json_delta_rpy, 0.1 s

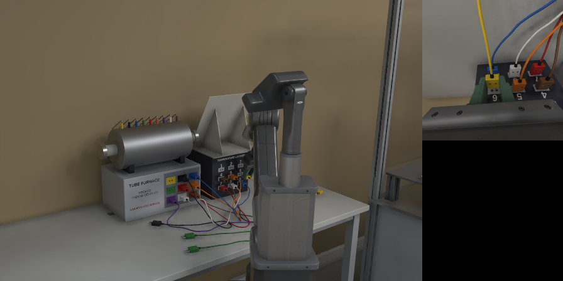R 743 3 102, 41 28 -87, -57 82 -1, 24. Base. Camera -1227 218 781, 97 -2 -25, -2 -100 1

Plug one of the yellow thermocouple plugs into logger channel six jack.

{"arm": {"position": {"x": 1.1, "y": 2.0, "z": 0.0}, "grip": 0.00}}
